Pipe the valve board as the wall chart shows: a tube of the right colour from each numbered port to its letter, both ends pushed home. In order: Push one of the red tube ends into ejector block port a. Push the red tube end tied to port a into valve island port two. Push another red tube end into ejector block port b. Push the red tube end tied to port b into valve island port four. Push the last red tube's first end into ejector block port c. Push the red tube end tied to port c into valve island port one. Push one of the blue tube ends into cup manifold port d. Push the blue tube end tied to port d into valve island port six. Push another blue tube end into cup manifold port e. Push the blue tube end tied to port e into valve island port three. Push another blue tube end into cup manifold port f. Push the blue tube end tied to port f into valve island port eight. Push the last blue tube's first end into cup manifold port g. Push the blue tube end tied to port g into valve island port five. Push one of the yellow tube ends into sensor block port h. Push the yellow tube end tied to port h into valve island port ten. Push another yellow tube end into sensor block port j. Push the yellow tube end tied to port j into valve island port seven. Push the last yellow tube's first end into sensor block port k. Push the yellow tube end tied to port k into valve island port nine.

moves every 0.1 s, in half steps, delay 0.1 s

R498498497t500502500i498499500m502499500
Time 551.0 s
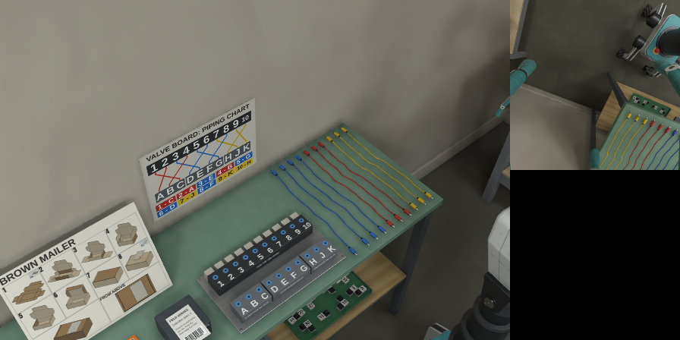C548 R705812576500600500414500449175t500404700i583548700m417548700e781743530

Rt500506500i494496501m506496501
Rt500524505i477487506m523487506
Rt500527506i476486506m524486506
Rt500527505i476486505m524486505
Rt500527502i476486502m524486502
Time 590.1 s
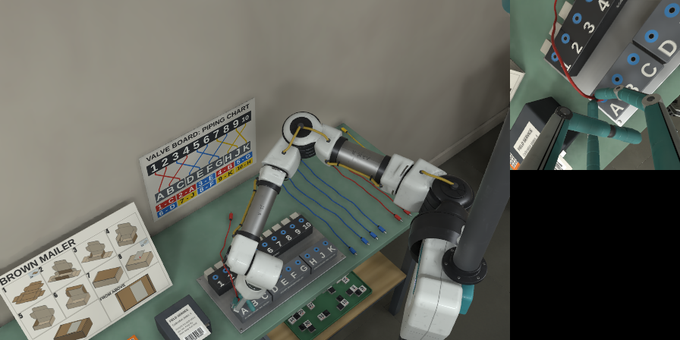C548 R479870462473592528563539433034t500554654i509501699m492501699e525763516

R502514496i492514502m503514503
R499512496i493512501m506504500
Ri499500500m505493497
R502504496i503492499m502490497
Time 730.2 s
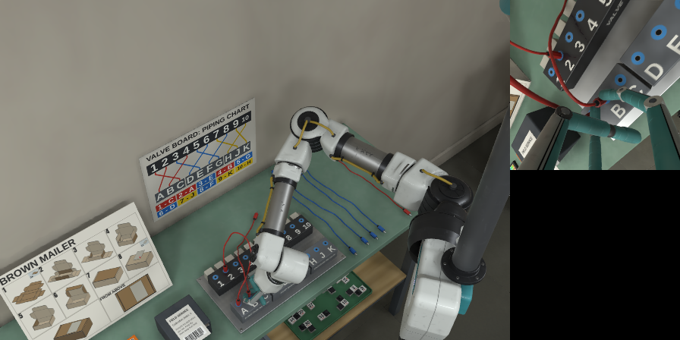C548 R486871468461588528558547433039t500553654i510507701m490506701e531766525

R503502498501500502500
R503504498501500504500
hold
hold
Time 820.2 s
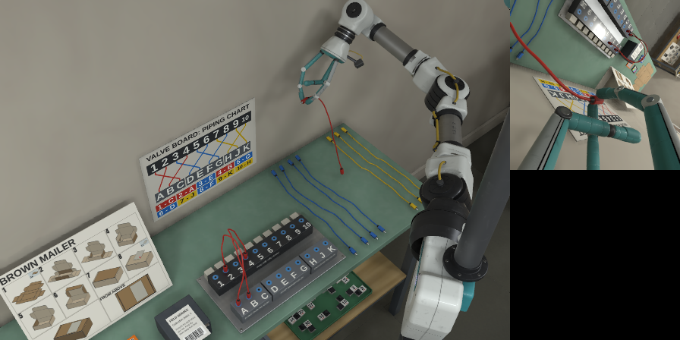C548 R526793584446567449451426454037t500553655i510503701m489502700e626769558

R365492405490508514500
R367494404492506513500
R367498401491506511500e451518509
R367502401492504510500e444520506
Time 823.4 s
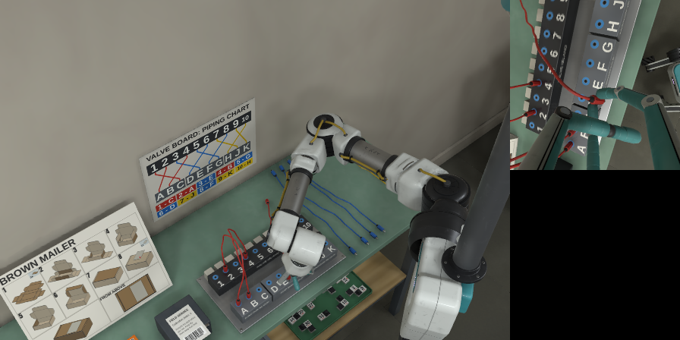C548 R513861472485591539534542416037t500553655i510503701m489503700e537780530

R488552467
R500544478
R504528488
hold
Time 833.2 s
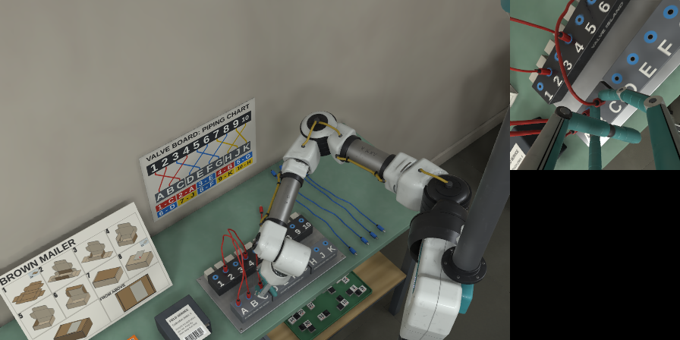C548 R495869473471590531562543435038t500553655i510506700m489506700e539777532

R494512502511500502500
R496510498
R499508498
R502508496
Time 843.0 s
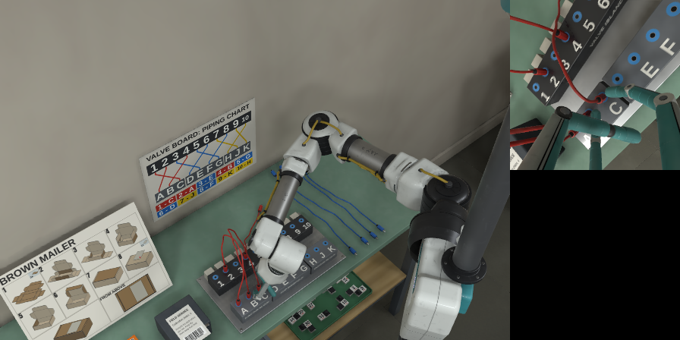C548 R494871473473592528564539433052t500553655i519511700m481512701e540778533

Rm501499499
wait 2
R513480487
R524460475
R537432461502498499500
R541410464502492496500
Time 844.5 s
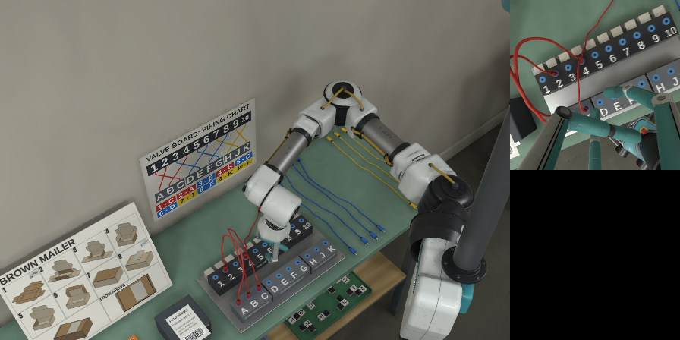C548 R500842488488596525596517478049t500553655i517510700m483510699e554760544

R483514605513428458500
R486518603511428459500
R489522603511426459500e514496507
R491528602511426459500
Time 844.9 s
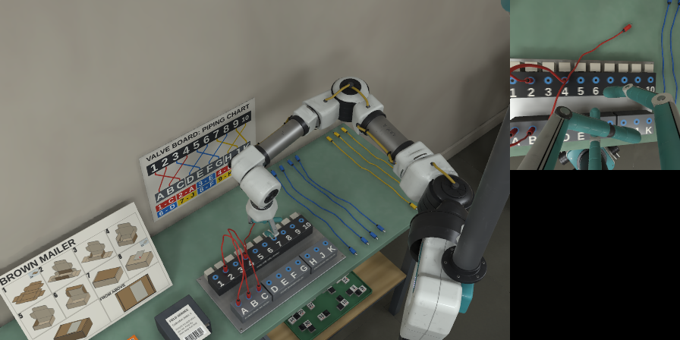C548 R497844507501596529598492520049t500553655i517510700m483510699e558760547

R492534604513426458500
R494538603513428458500
R495548604511428459500
R497556605512428461500
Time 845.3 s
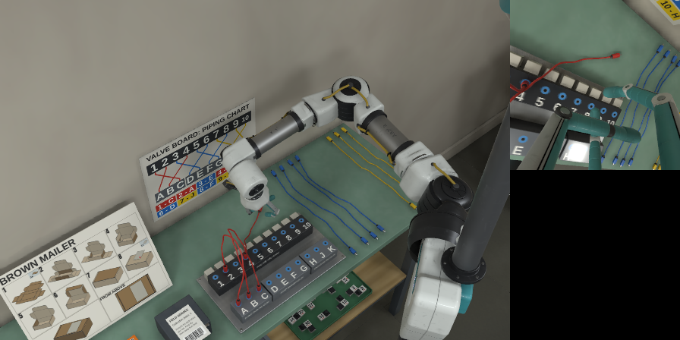C548 R496851528511591539572465560049t500553655i517510700m483510699e559760547

R498570602511432462500
R499578597511438466500
R499584582508452473500
R500584565507464481500
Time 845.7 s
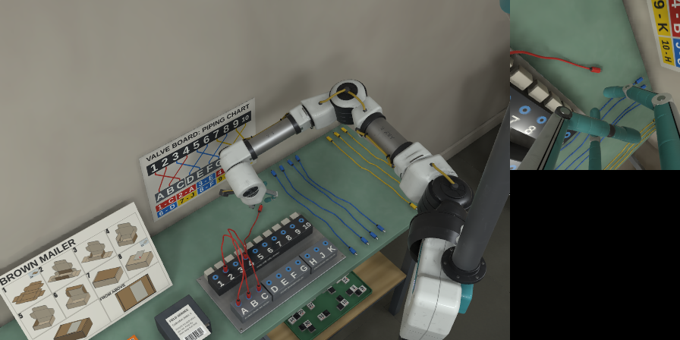C548 R496863546514586549535449579049t500553655i517510700m483510699e558765547

R503580544504478488500
R502574528e491532494
R501560516
R501546509
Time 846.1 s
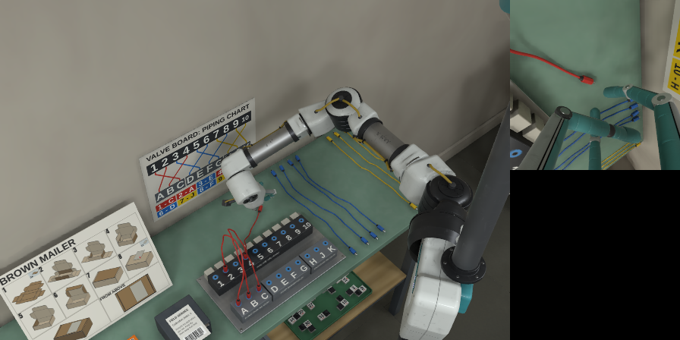C548 R496877554514584552520446581049t500553655i517510700m483510699e556770546

R503526505
R501510502
hold
hold
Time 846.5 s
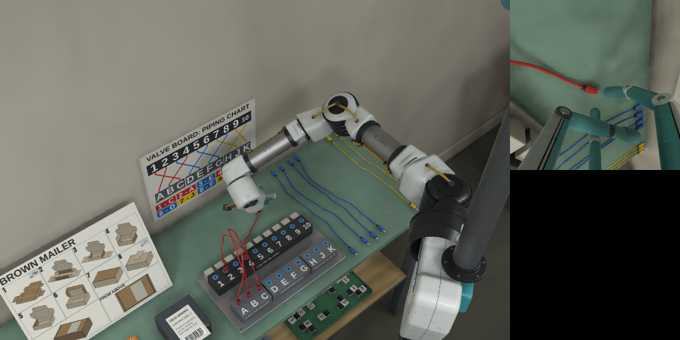C548 R496882556514584553520446581049t500553655i517510700m483510699e555772546

R502504496
R502512496501498502500
R502522496
R501526497
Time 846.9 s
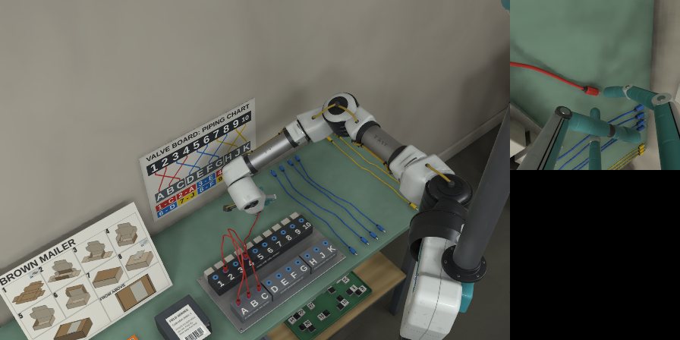C548 R496884555513584553520445581049t500553655i517510700m483510699e555773545

R501524497
R501520497
R501516497
R501512497
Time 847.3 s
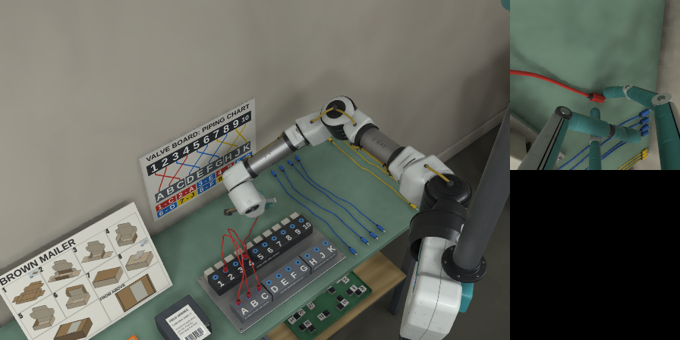C548 R496888555513584553520445581049t500553655i517510700m483510699e554776544

R501506497
hold
hold
hold
R502498499i495497501m504497501
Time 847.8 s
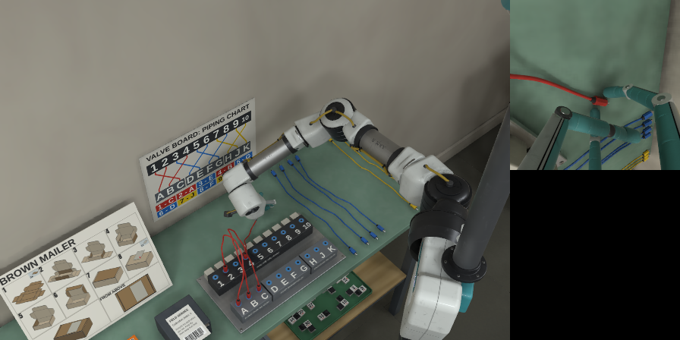C548 R496889555513584553520445581049t500553655i517510700m483510699e554776544

hold
Ri495497500m505497500
Ri493496499m506496499
Ri493495499m507496500
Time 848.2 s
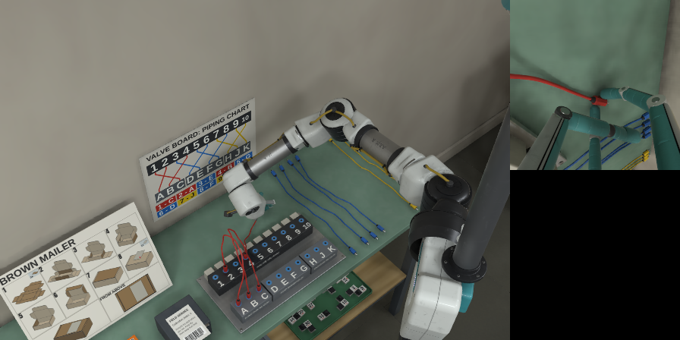C548 R496889555513584553520445581041t500553655i512507700m488507700e554776544

Ri494495499m506496500
Ri493494498m507496499
Ri491494497m509495497
Ri490494496m510495496
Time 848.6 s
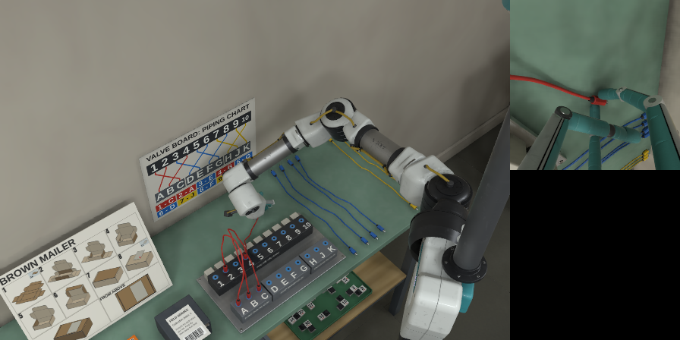C548 R496889555513584553520445581039t500553655i510505701m489506701e554776544

hold
Ri490495496m511496496
Ri492496497
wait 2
R503488493496498501500
R506474491491496501500
R514454488484494501500
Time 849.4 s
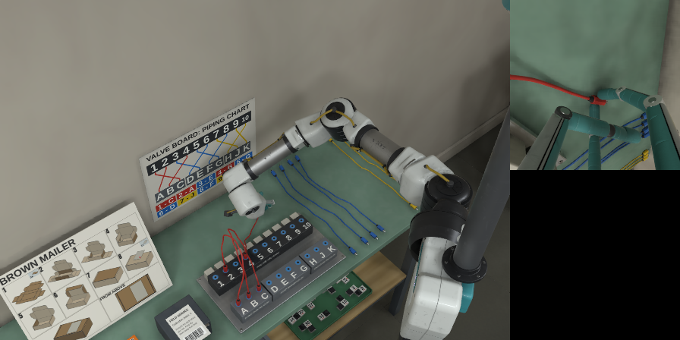C548 R496888555513584552520446582037t500553655i511503700m490504700e555775545

R524442489478490500500
R539438491467484498500
R553442493456480495500m510497497
R563452494449478495500
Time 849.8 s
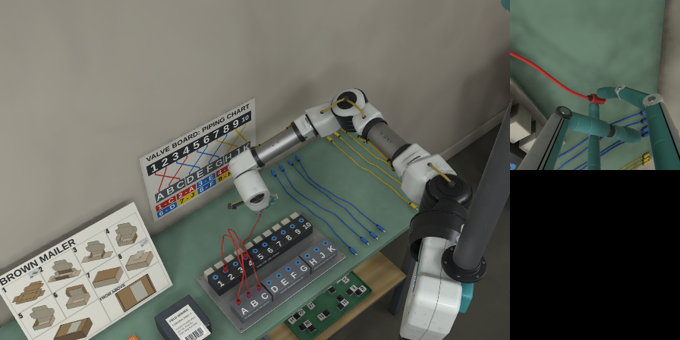C548 R499881553510589543515455588037t500553655i511503700m490504700e564771550

R566466495447476497500
R558482490448476498500i491498497
R549498487453478498500
R536516481457482497500
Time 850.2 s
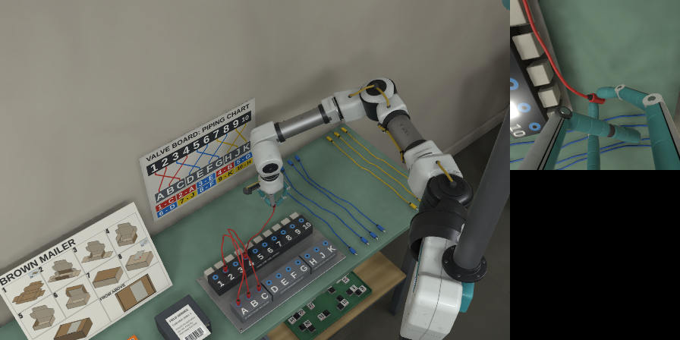C548 R510875550508599513500487599037t500553655i512502700m491503700e587770558

R524528479465484497500
R516536480474488498500
R510536486483494499500
R506532491
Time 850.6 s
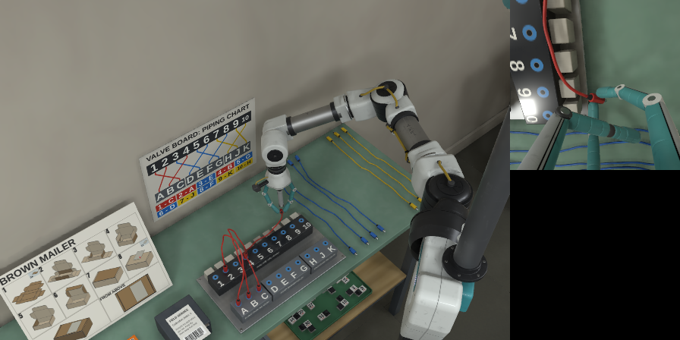C548 R514880546509599494491506599037t500553655i512502700m491503700e590773558

R504524495
R502514496
hold
hold
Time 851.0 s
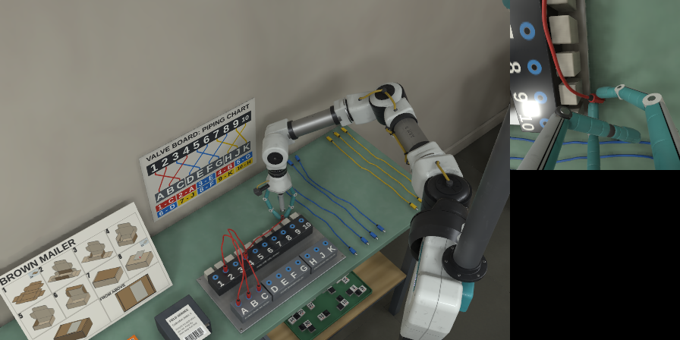C548 R515885546509599492491509599037t500553655i512502700m491503700e589775558

hold
Ri505503500m495503500
Ri504503499m496502499
Ri504502499m496502499
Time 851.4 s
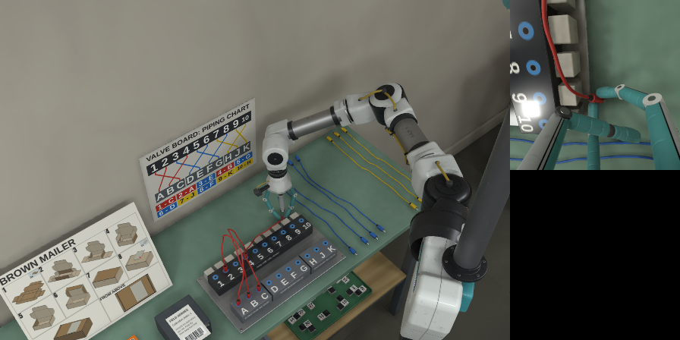C548 R515885546509599492491509599038t500553655i513502700m490503700e589775558

Ri505504500m495503500
Ri502504501m495505501
hold
Ri499502500m499503500
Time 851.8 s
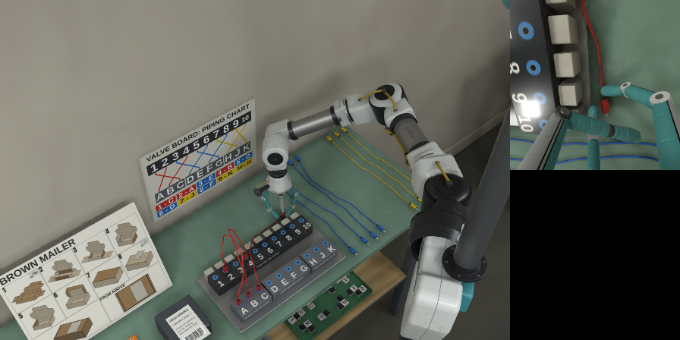C548 R515885545509599492491509599047t500553655i518507700m484507699e589775558

hold
Ri500501500
Ri500501500
hold
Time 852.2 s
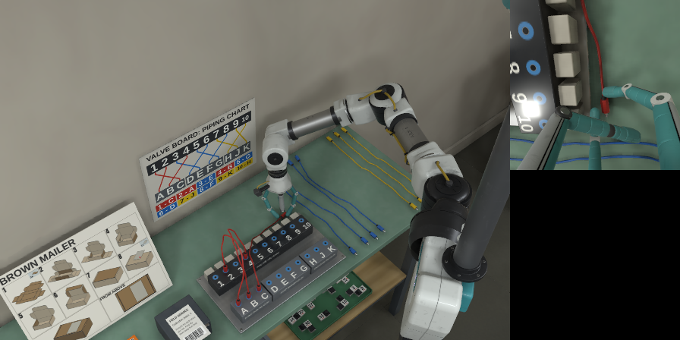C548 R515885546509599492491509599048t500553655i517509700m483510699e589775558

hold
R500494493508496509500
R498494487515492516500
R497500488515492516500
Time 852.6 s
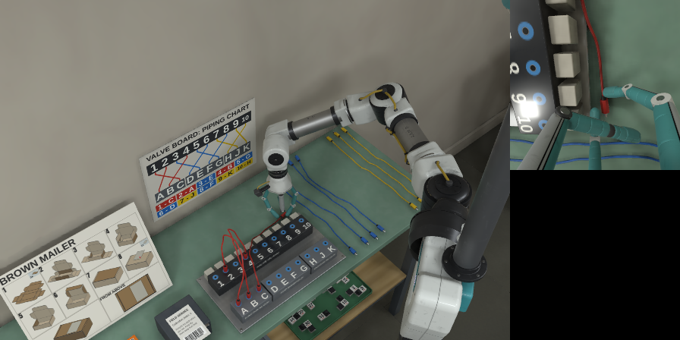C548 R514885545505600495489505599049t500553655i517510700m483510699e591774558

R494510494511494512500e506498501
R484516506e487498499
R477514515e476504497
R473506520
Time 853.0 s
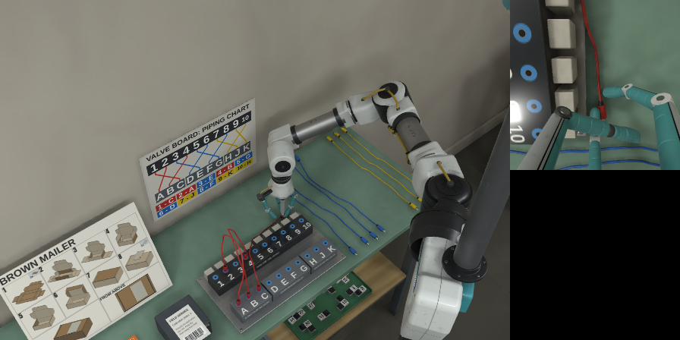C548 R512887546500600500486500599049t500553655i517510700m483510699e590774558

R472500523
R474498519
R475498517
R480498513
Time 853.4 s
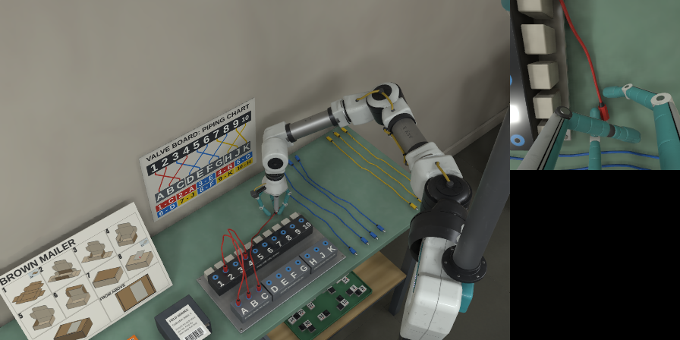C548 R508887550500600500486500599049t500553655i517510700m483510699e587775558

R483496511
R487496509
R490496507
R495498503
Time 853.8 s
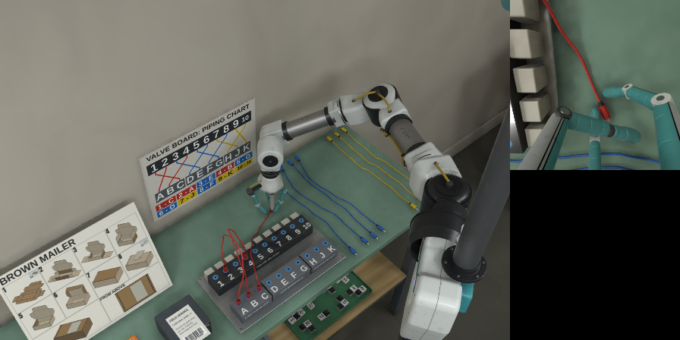C548 R504887552500600500486500599049t500553655i517510700m483510699e584775557

hold
hold
hold
R504480495506510501500
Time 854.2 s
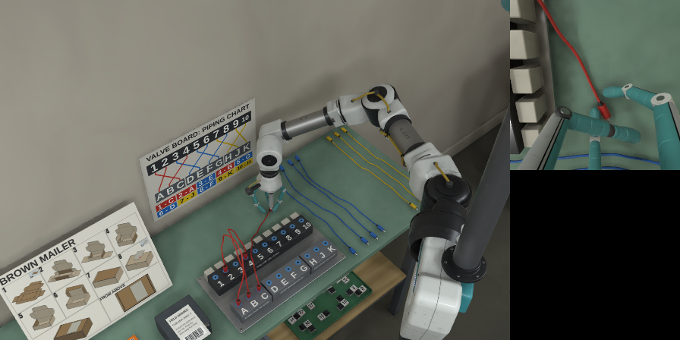C548 R504888552500600500486500599049t500553655i517510700m483510699e584775557

R504466492510522501500
R503458491516538499500
R500466493523550495500
R497478495528562488500
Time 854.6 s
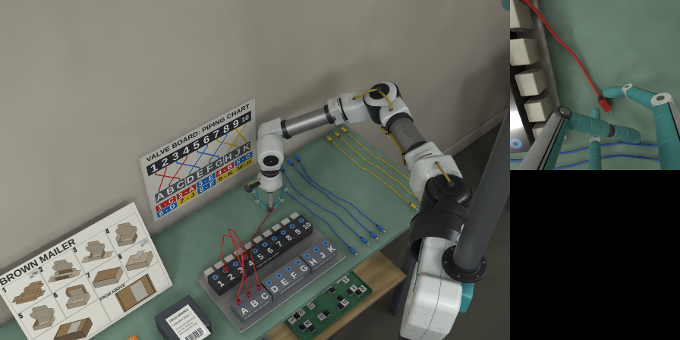C548 R504882552501600507504493600049t500553655i517510700m483510699e584772557

R494488499533570485500
R494496502537574483500
R493500504541574482500e394500460
R491504504544570480500
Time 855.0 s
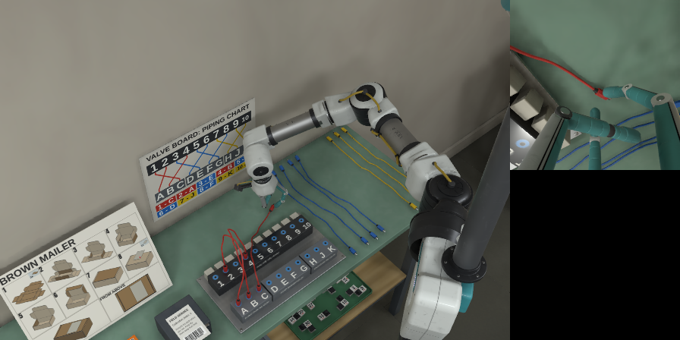C548 R504881554517596523542472586049t500553655i517510700m483510699e570772553

R489506502550562474500
R489510498554548469500
R491512494557532462500
R493512493553514460500
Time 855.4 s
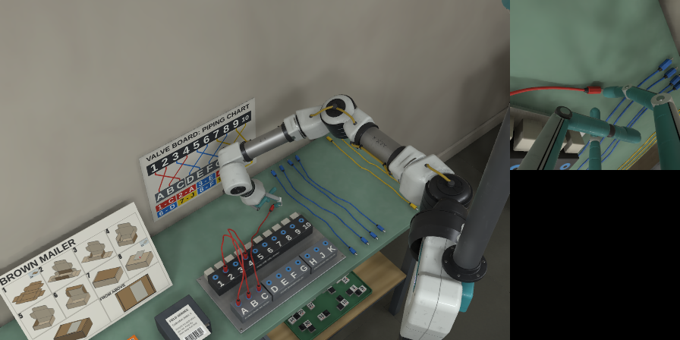C548 R504882556542581541557441557049t500553655i517510700m483510699e548776540

R496510491547500459500
R497508492538492463500
R497508492531490467500
R499506496524492475500
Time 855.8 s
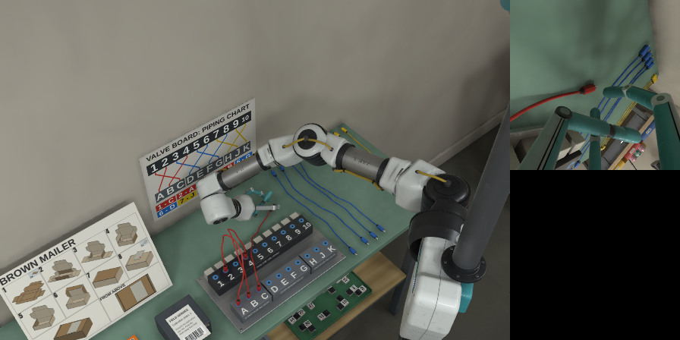C548 R504883556557560557543420542049t500553655i517510700m483510699e535783527

R501504494519494482500
R502500496512496489500
hold
hold
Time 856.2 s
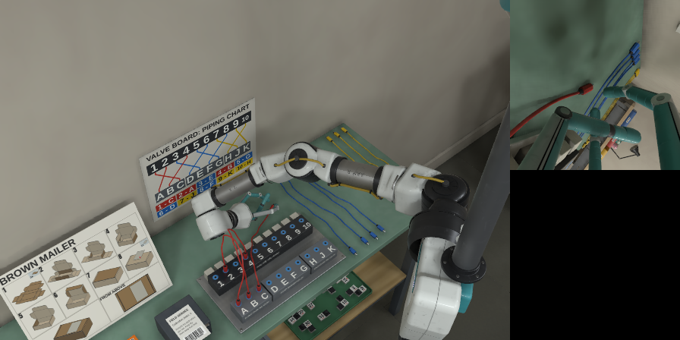C548 R504883556560547564533412534049t500553655i517510700m483510699e529790517

hold
R499504496500496500500
R500512493500494500500
R499522491502492499500
R500526493502492499500
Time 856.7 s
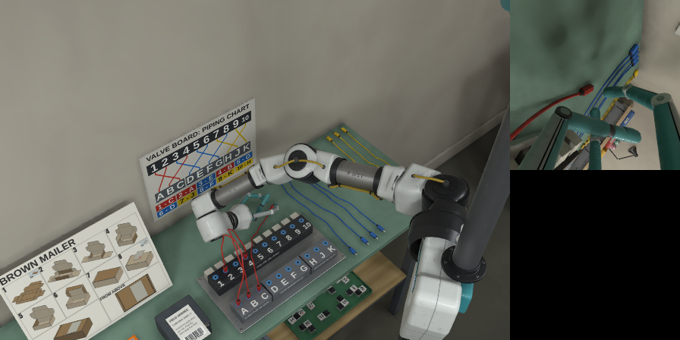C548 R504884556559547565532412535049t500553655i517510700m483510699e529791516

R503526498
R506520501500496500500
R508516504
R507512503
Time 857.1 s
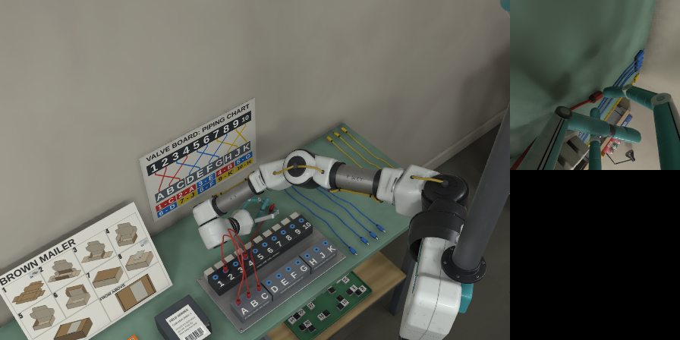C548 R504889556557546568530411535049t500553655i517510700m483510699e528794514

R506506501
hold
Rt500499500
hold
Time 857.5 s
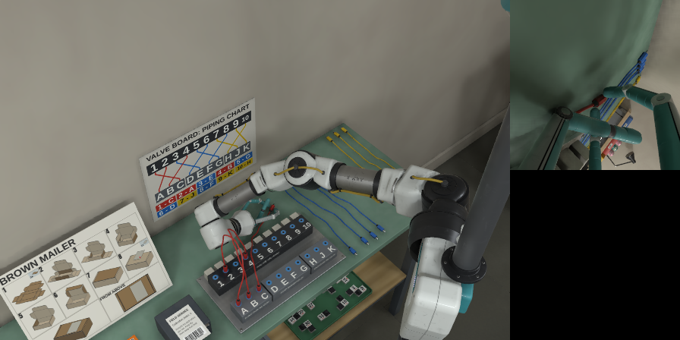C548 R505890556557547568530412536049t500554654i517510700m483510699e529795515

Rt500498501
Rt500497502
Rt500497503i495497500m504497501
Rt500497504
Ri495497501m505497501
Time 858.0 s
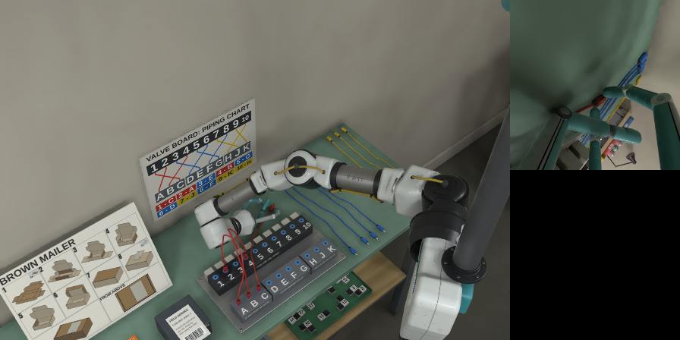C548 R505890556557547567531412536045t500553654i515508700m485509700e529794515

Ri494497500m507496499
Rt500499501
Rt500500499i492496498m508496498
Rt500501498i490495497m509496498
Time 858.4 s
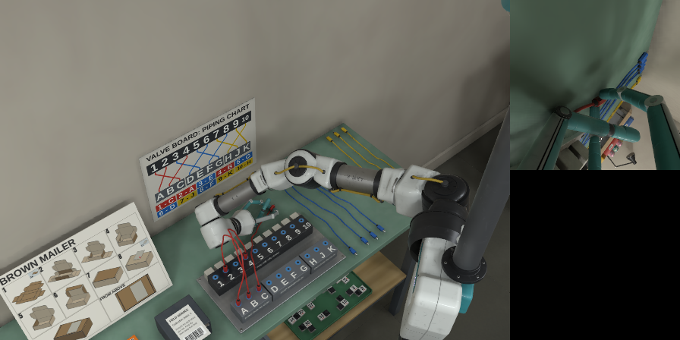C548 R505890556557547567531412536039t500552656i511506701m489506701e529794515

Rt500501497m510496497
Rt500501497i490495496m511496496
Rt500501498
Rt500500501m509495496
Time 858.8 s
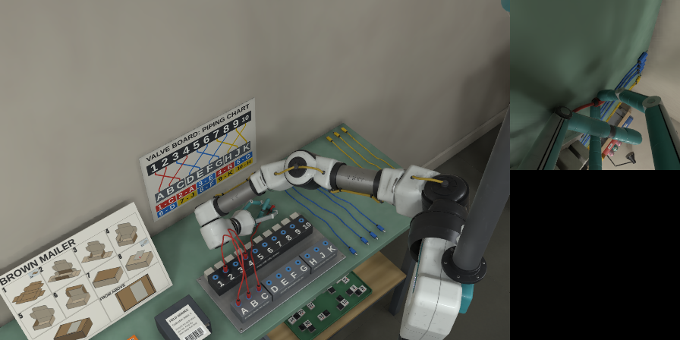C548 R505890556557547568530412536036t500554652i508505700m492505700e529795515

hold
Rt500499503i493497497
Rt500498503m508496497
R502498499t500498504m508497497
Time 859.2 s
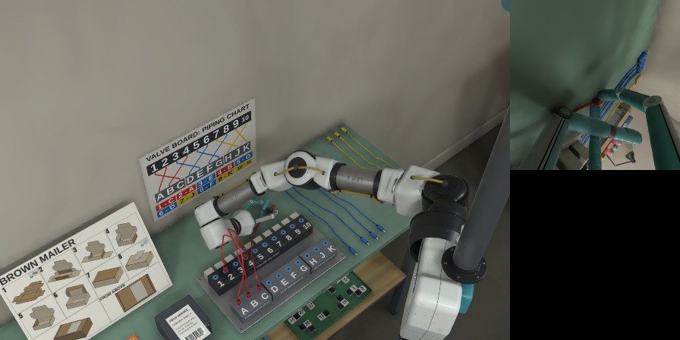C548 R505890556557546568530411535037t500554654i509505700m491505700e529795515

R500486500497502502500t500498503
R497472502494504506500t500498501m508497497
R493454504491504508500t500500498
R492444506491506508500t500501497m508499497
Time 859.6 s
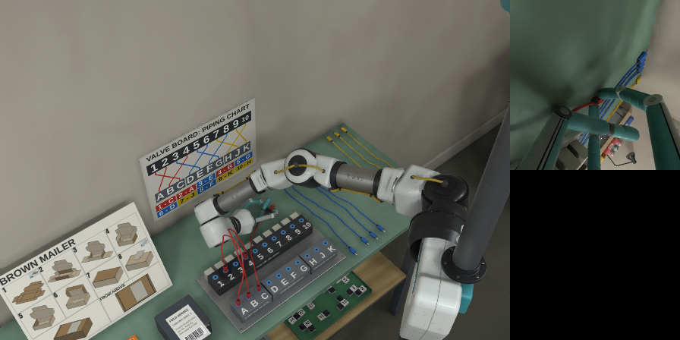C548 R504889557557548567531412537036t500552657i511504700m490504700e529793516

R493442504491506508500t500502498i491498497
R493448504491506508500
R495458503492504506500
R497466502493504504500
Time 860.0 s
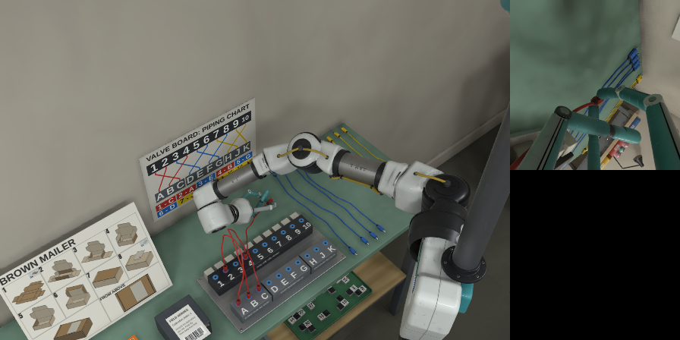C548 R503880558556555562537417541038t500553654i511503700m490504700e532783524

hold
hold
hold
R502496499
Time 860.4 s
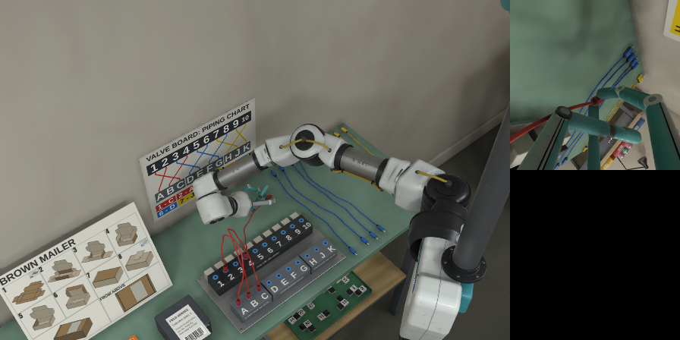C548 R502877558556557560539418542038t500553654i511503700m490504700e533781525

hold
hold
hold
R502478496499498503500
R504456495499496503500
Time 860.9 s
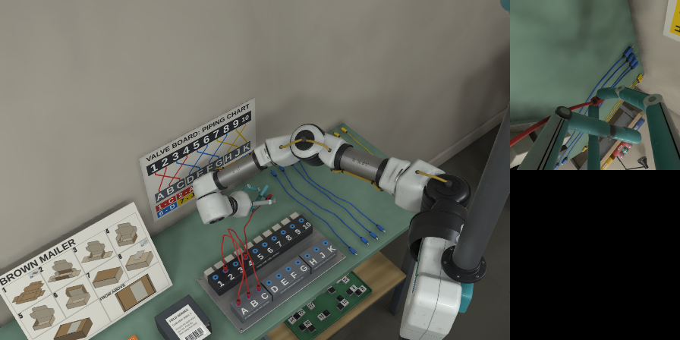C548 R502877558556557560539418542038t500553654i511503700m490504700e533781525

R506428494498494504500
R509412492497492502500
R513396484500482500500
R521388474503470498500
